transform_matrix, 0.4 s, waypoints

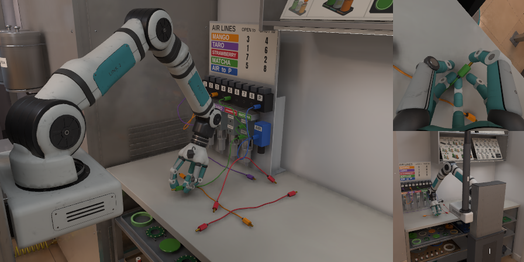R 505 188 35, -45 -5 -89, 17 97 -14, 29, tips 0 -26 147, 43 -14 147, 14 20 147, -10 13 147, -12 -4 146. Base. Camera -85 -710 594, 55 77 -32, 81 -58 0
matrix: -0.875 0.174 -0.452 0.505 0.218 0.975 -0.048 0.188 0.432 -0.140 -0.891 0.035; gripper: 0.029; thumb: 0.000 -0.026 0.147; index: 0.043 -0.014 0.147; middle: 0.014 0.020 0.147; ring: -0.010 0.013 0.147; little: -0.012 -0.004 0.146
base: 0.000 0.000 0.000

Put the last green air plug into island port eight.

matrix: -0.808 0.152 -0.569 0.505 0.226 0.972 -0.062 0.188 0.544 -0.178 -0.820 0.036; thumb: 0.000 -0.026 0.146; index: 0.043 -0.014 0.146; middle: 0.014 0.019 0.146; ring: -0.010 0.012 0.147
